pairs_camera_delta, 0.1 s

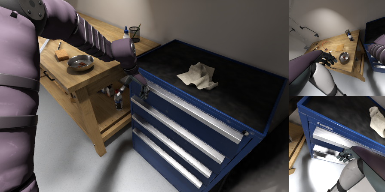R -70 -5 738, -35 79 50, 83 1 56, 114, tips 15 -23 138, 21 108 141, 4 108 142, -12 109 136, -28 108 119. L -348 -221 359, -2 73 68, 3 68 -73, 114, tips 15 24 137, 21 -109 141, 4 -109 141, -13 -110 136, -28 -111 118. Camera 1397, 2 -73 -68

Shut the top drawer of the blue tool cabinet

R: position x=-16 y=+2 z=-26 rotation rx=+0.0 ry=-0.5 rz=-0.3 thumb thumb_x=+0 thumb_y=-1 thumb_z=+0 index index_x=+0 index_y=+1 index_z=+0 middle middle_x=+2 middle_y=+14 middle_z=-4 ring ring_x=+0 ring_y=+1 ring_z=+0 little little_x=+0 little_y=+3 little_z=-1 | L: position x=+1 y=+0 z=+0 rotation rx=+0.1 ry=+0.0 rz=+0.0
